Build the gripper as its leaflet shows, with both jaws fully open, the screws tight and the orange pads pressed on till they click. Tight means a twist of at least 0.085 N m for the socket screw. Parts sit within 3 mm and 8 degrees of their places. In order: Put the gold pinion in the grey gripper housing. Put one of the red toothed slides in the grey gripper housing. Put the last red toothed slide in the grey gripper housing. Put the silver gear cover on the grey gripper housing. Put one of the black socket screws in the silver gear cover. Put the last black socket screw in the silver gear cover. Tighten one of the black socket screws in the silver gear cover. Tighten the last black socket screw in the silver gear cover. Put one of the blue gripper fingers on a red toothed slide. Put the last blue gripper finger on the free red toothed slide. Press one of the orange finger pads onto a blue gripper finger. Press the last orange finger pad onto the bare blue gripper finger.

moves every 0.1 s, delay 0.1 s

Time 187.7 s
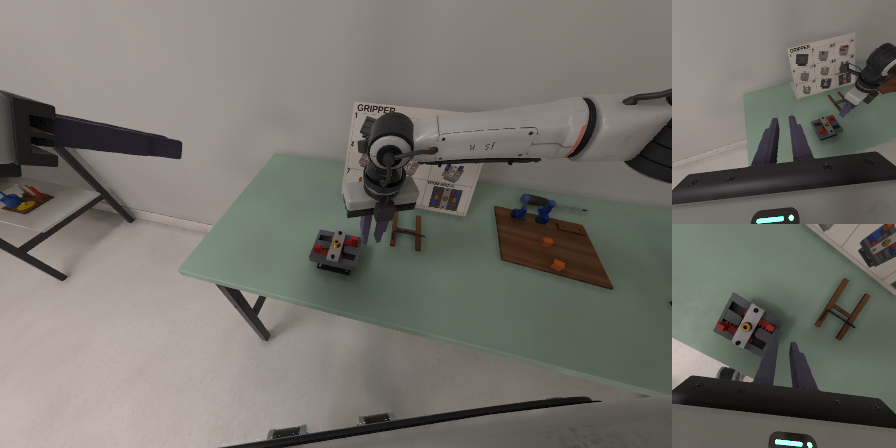C548 R524607335502599515599496513024e593525301 L443540322535558573590500457019e365538236 E493548

R552500515508505499500
R552500514508505499504e537501473
R552499514508505499500e533501472
R552499515508505499500e532504470
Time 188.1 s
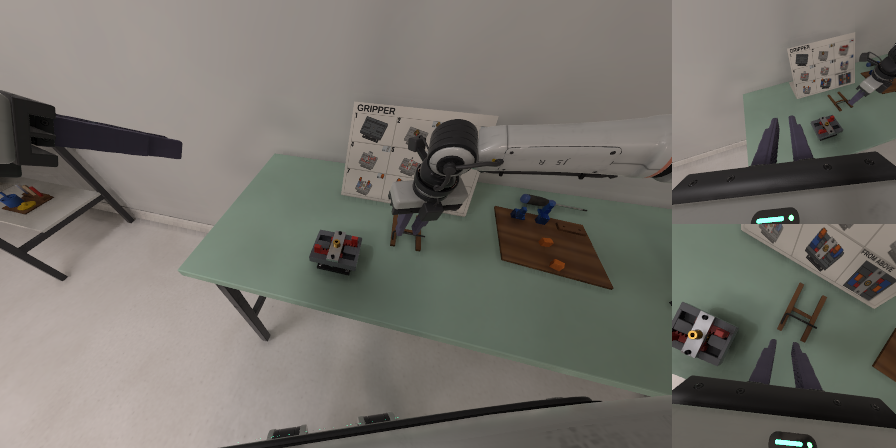C548 R547607341504596527600494505028e610527290 L443540322535558573590500457019e365539236 E493548

R552500515508505499500e527507471
R552499514508506499505e525507470
R552499514508506499500
R552499515509505499500
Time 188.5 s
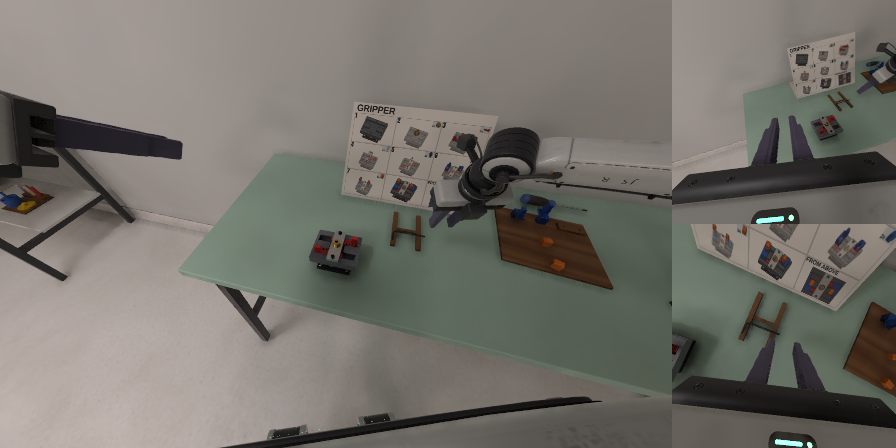C548 R571607347508592538600493496033e623529276 L443540322535558573590500457019e365539236 E493548

R553499514509505499500
R552499514508505499504
R552499514508505499500
R553498514508505499500
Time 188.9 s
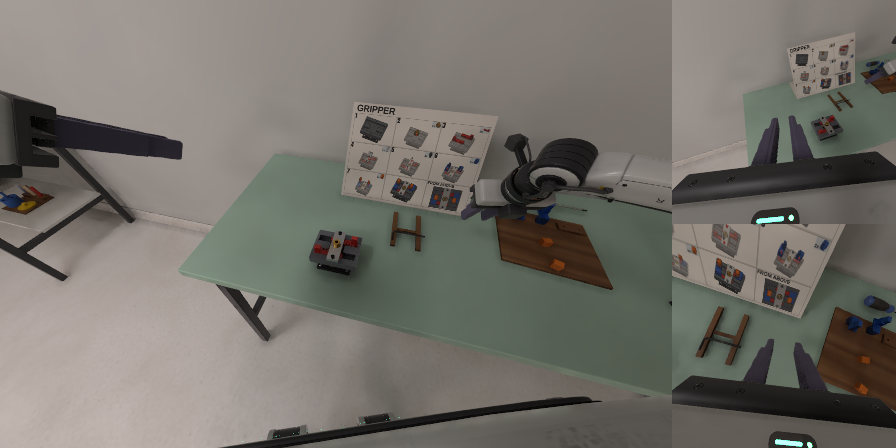C548 R594606354512587548599494488037e631533263 L443541322535558573590500457019e365539236 E493548

R553498514509505499500
R552499514509506499504
R552499514509506499500
R552498514508505499503
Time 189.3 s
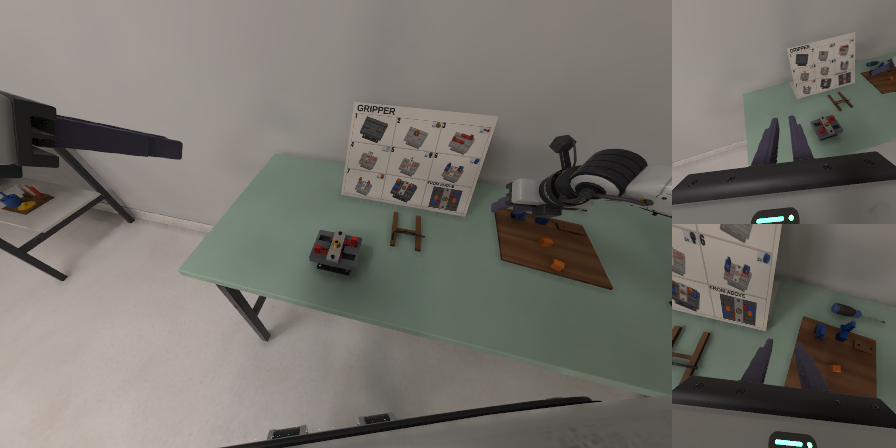C548 R617606360517580558598495479041e635536253 L443541322535558573590500457019e365539236 E493548

R553498514508505499500
R552499513509505499500
R551501513509505499500
R549504513508505499504
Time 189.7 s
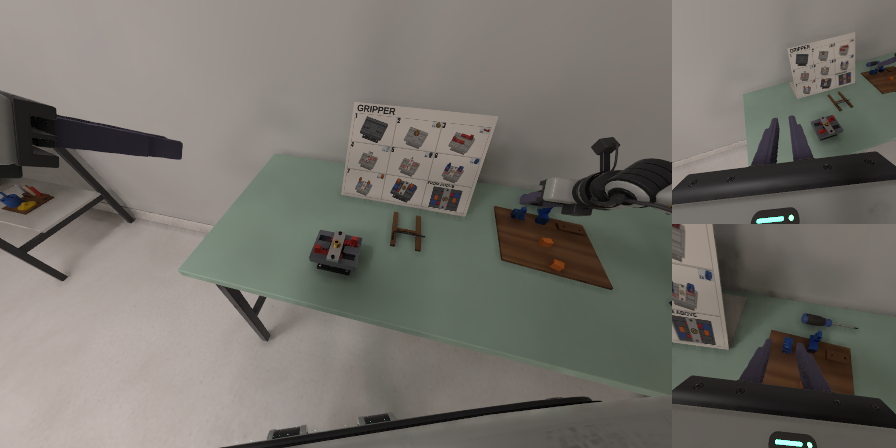C548 R641605366523572566596497471044e636537249 L443541322535558573590500457019e365539236 E493548

R540508511507504499500e499500509
R531512508505503499500e498500511
R522518506504502500500e497502513
R513524504503502500500e496503514
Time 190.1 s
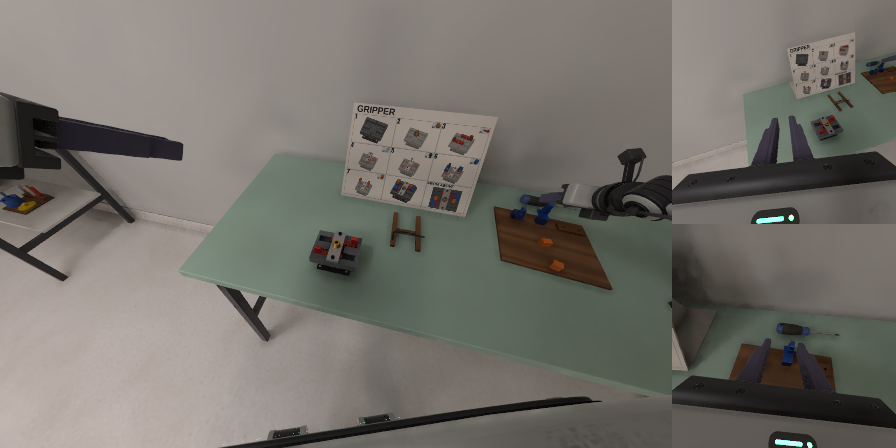C548 R659609370527565571594499465048e635538253 L443541322535558573590500457019e365539236 E493548

R506524501
R502519500
R500511500
hold
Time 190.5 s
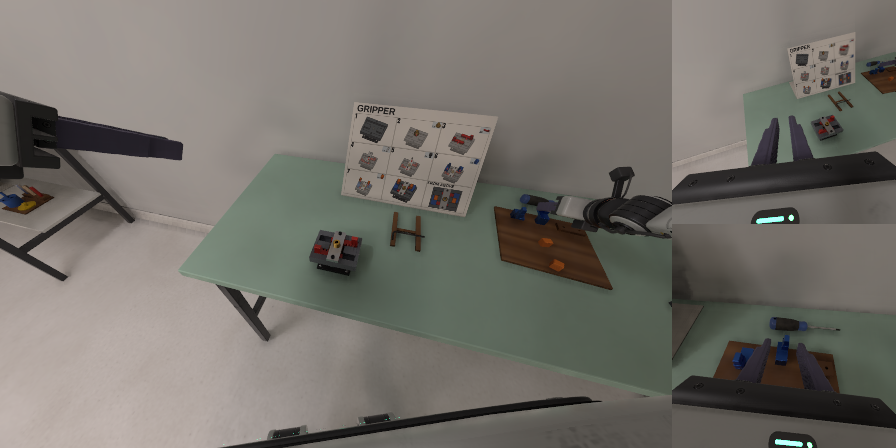C548 R663619371529563572593500463048e633540258 L443541322535558573590500457019e365539236 E493548

R500500500
hold
hold
R500509500500500500491
R500516500499499500486
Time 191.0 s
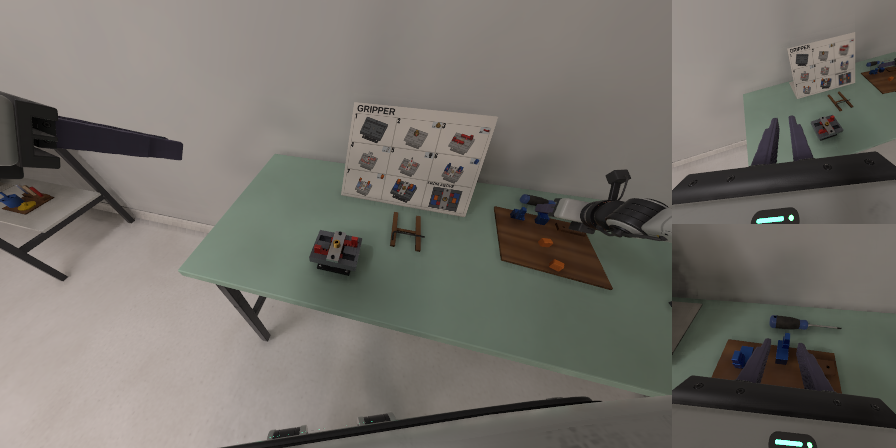C548 R663620371529563572593500463048e633540258 L443541322535558573590500457019e365539236 E493548

R500517501
R501513501500500500500
R499508500
hold
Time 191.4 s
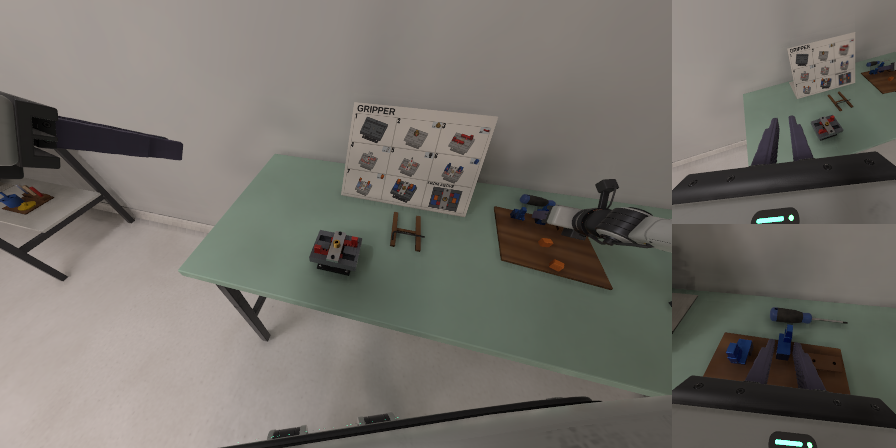C548 R663627372528563572593500464034e632542261 L443541322535558573590500457019e365539236 E493548

R500500500
hold
R500500500500500500466
hold
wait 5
